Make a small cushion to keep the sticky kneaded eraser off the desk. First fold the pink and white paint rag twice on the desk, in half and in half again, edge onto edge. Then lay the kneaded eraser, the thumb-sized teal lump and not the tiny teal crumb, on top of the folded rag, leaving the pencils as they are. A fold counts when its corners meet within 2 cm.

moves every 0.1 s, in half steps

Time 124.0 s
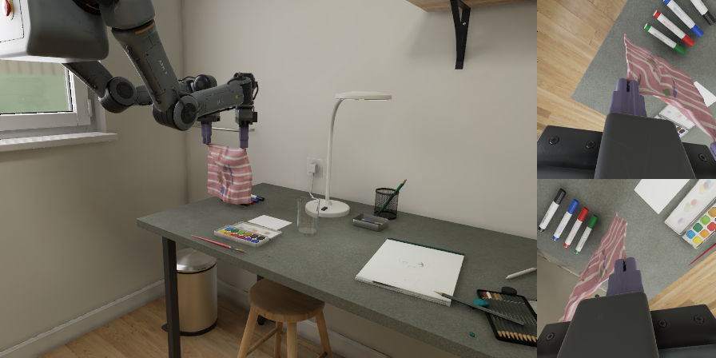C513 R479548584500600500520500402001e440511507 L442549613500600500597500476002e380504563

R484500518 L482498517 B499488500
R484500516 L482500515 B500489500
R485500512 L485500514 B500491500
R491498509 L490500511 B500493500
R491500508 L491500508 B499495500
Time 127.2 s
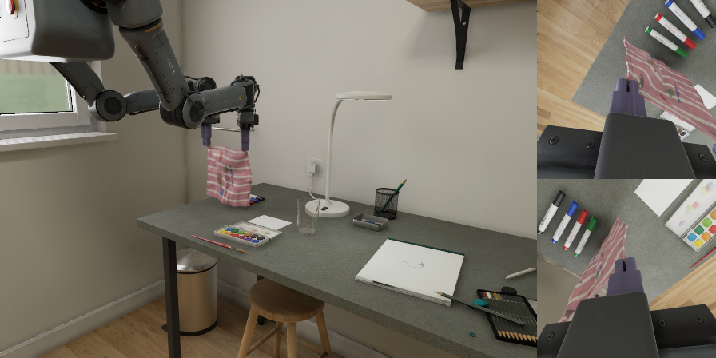C513 R480551584500600500520500402001e444511503 L441551615500600500597500476002e372513559

R467542453 L458542461
R457548446 L452548448
R455550445 L455550445
R455554445 L457554446
R457560446 L457560446
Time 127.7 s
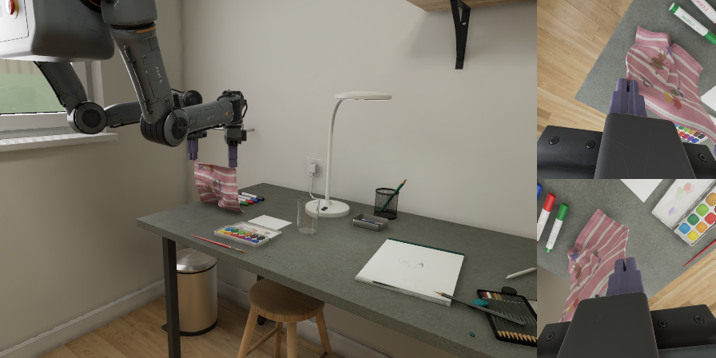C513 R470564569500600500520500402001e435521488 L429565601500600501597500476002e358522548

R457566446 L456564448
R458568448 L456566448
R458568448 L458568448
R458568448 L458568448
R458566448 L458568448
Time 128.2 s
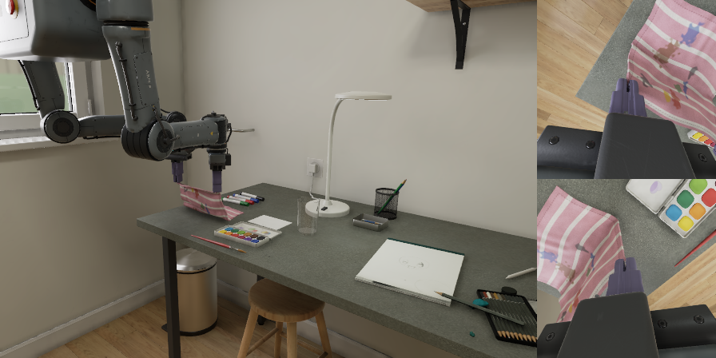C513 R458583555500600500520500402001e431527470 L418583587500600500597500476002e342527538

R458566448 L458568448
R456568448 L456566448
R461562451 L459560451
R468552458 L465552459
R472542463e514498465 L471544467
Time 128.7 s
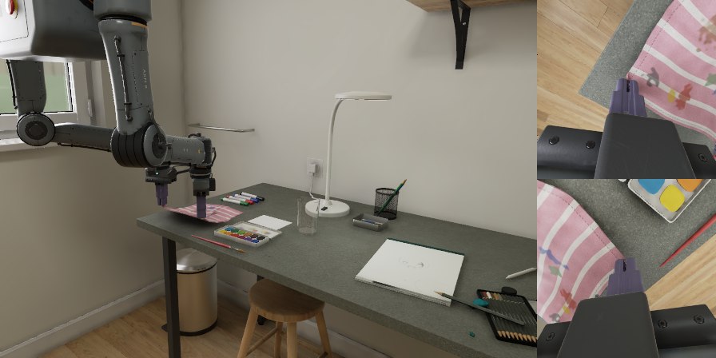C513 R447600541500600500520500402001e432528455 L407600573500600500597500476002e328528533

R473538468e516498470 L475538468
R476532471e509498473 L477532469
R481524475e503498478 L480522477
R486514485e503498486 L486514485
Re501500492
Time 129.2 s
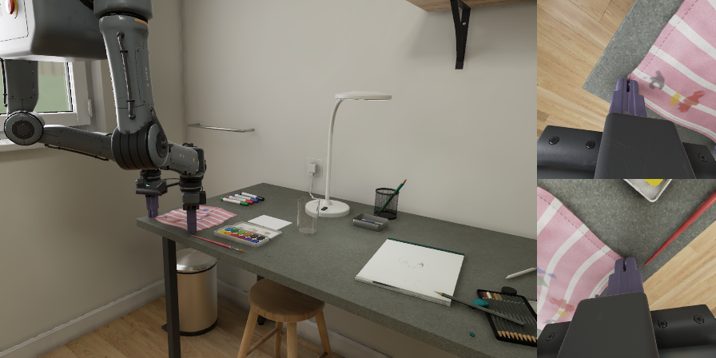C513 R441608534500600500520500402001e434527449 L401608566500600500597500476002e322527532

hold
hold
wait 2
R500500500500500500519 L500500500500500500518
hold
hold
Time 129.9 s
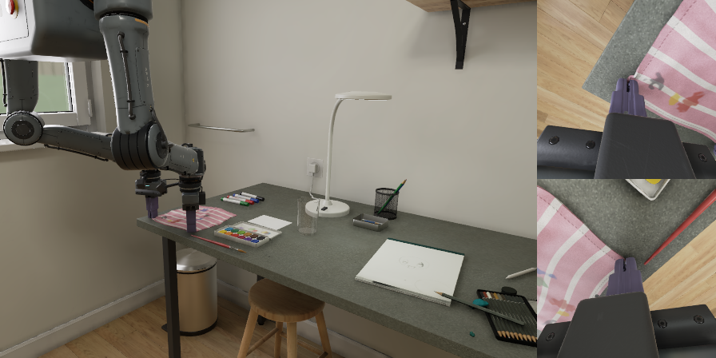C513 R441608534500600500520500402001e434527448 L401608566500600500597500476002e322527532

hold
hold
hold
hold
hold
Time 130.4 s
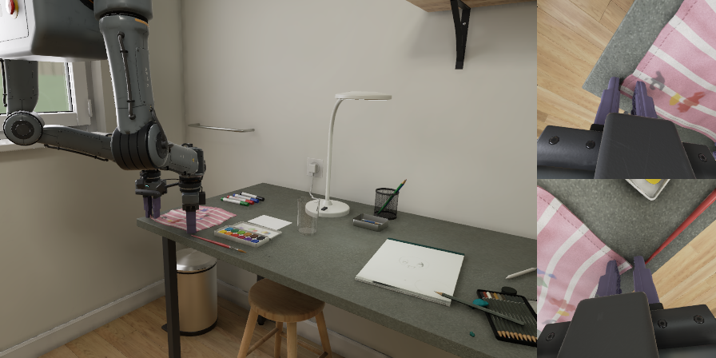C513 R441608534500600500520500402020e434527448 L401608566500600500597500476020e322527532

R501498498 L498498499
R501490490 L489490501
R502480482 L481480500
R503462480 L480464497
R503452484498498499503 L487450500500498500503
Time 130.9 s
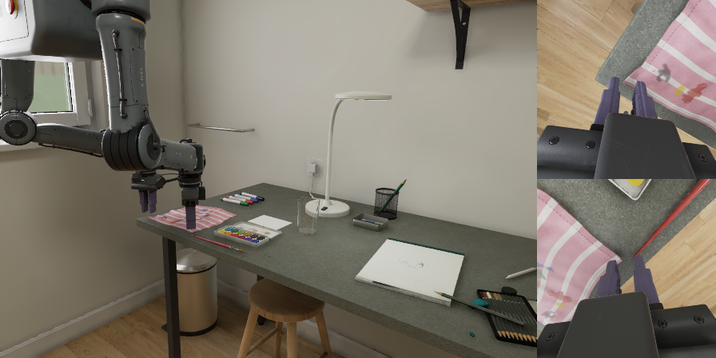C513 R442601530500600500520500402020e432527444 L397602566500600500597500476020e318527529

R506460496498486499500 L506458506500494500500
R509476503500472500505 L526472511500492500506
R511484504500464500500 L535476514500490500500
R509484503500464500508 L536478512500488500509
R509484505500464500500 L536482512500488500500
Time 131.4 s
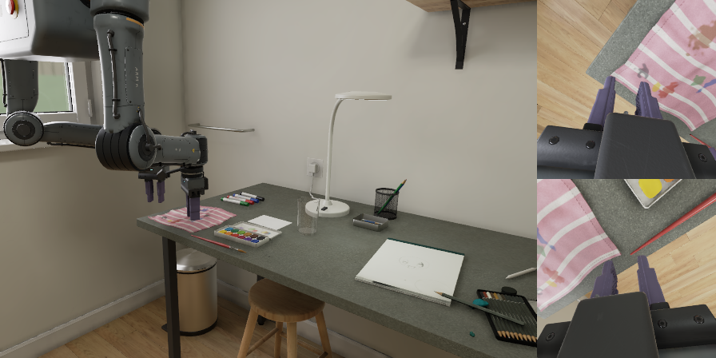C513 R444595530500600500547500412028e428527445 L405594569500600500599500485029e323527529

R511486506498464499500 L537486515500488500500
R511488506500464500500 L539490515500488500500
R511490504500464500506 L540494513500488500505
R513494504500464500500 L538498513500490500500
R515496505500466500500 L539500515500490500503
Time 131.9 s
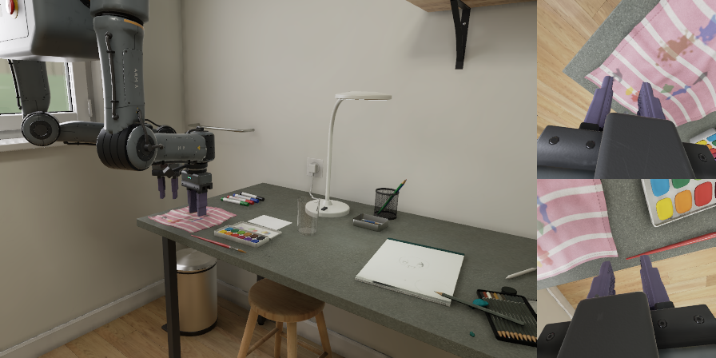C513 R447592532500600500574500433034e427528449 L415592573500600500600500496037e333528533

R515496507500466500500 L539498515500488500500
R516498508498464499505 L540498513500488500503
R516498508500464500500 L539500515501488498500
R517500506500464500500 L539500515501490498500
R517500506500464500500 L538500513500490500500
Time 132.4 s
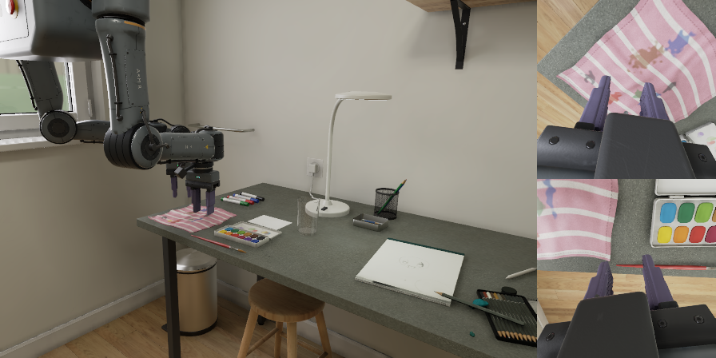C513 R452592534500600500592500462039e429528453 L426592577500600500600500507040e343527538

R518500508500466500500 L540500513500488500500
R518500508500466500500 L541500516500488500500
R517500506500464500500 L539500515500490500500
R517500506500464500500 L540498513500490500500
R517500506500464500500 L538500513500488500500
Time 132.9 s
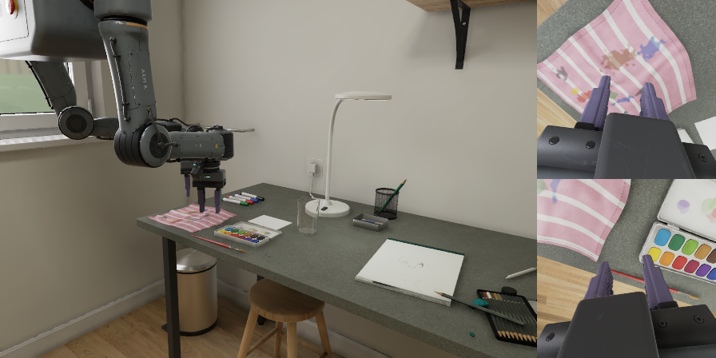C513 R457592536500600500600500495039e433528458 L437592581500600500598500518040e355524543

R519500506498464499500 L539500515501488498500
R516500508498464499500 L539500515501490498500
R516500508500466500500e513498511 L539500515500490500500
R517500506500468500500e509498505 L538498513500490500500
R510500501500480500500e505500504 L523498508
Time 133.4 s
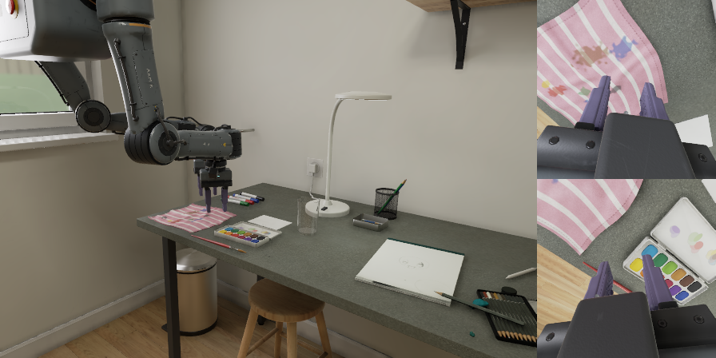C513 R461592537500600500596500526039e436527462 L447592585500600500596500527040e366519547

R502500501 L506500502500498500500
hold
hold
hold
hold
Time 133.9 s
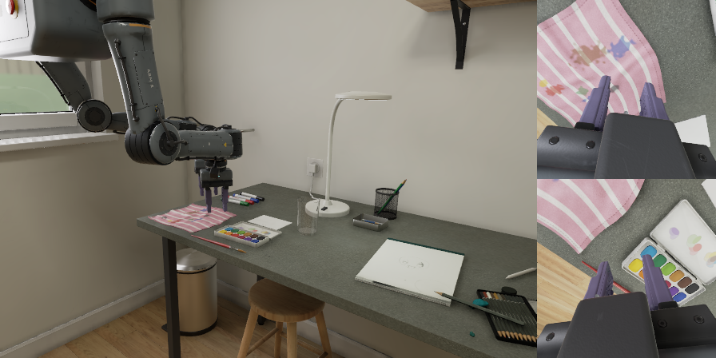C513 R461592537500600500596500527039e437527462 L447592585500600500596500528040e367519547

Le495500509
hold
Le495498515
hold
hold
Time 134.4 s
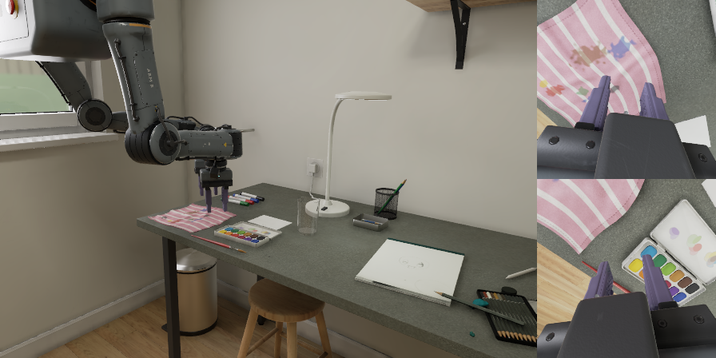C513 R461592537500600500596500527039e437527462 L447592585500600500596500528040e366519550

Le500498506
L500500500
hold
hold
B500500501
B500497507
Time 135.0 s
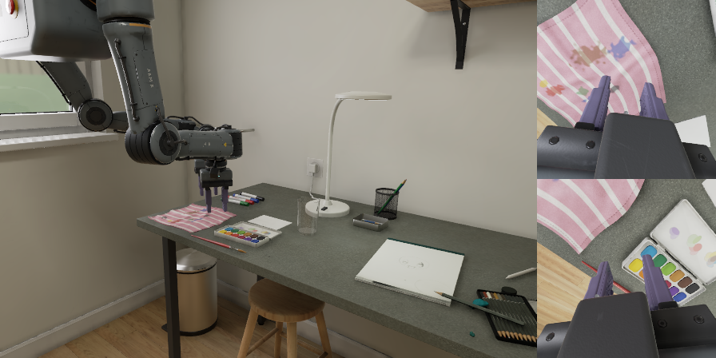C513 R461592537500600500596500527039e437527462 L447592585500600500596500528040e366519551

B499491517
B498483530
B497477543
B497472553
B497467561
